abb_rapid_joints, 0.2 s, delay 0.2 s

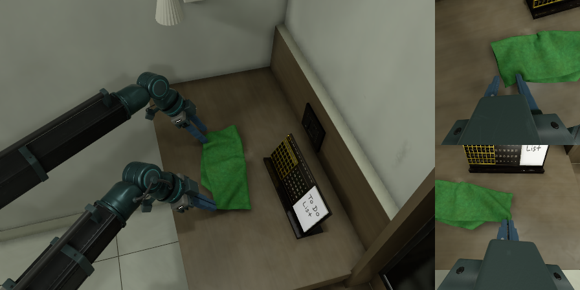R joints 2 75 75 -29 -64 55, 703 -292 837, 42 -44 -79, -75 -66 -4, 2. L joints -15 205 209 22 -67 -45, 906 -143 821, 28 -43 -86, -83 -56 1, 36. Torso joints 537. Camera 309 -543 1706, 52 31 -80, 50 -86 0
T_ROB_R: MoveAbsJ [1.6,75.3,75.3,-28.6,-64.1,54.9], vmax, fine, tool0;
T_ROB_R: g_MoveTo 2.2;
T_ROB_L: MoveAbsJ [-15.0,205.4,208.9,21.7,-67.3,-45.1], vmax, fine, tool0;
T_ROB_L: g_MoveTo 36.3;
Set_torso [536.9];

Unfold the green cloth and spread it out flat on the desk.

T_ROB_R: g_MoveTo 0.0;
T_ROB_L: MoveAbsJ [-14.1,198.5,202.0,25.2,-64.9,-47.3], vmax, fine, tool0;
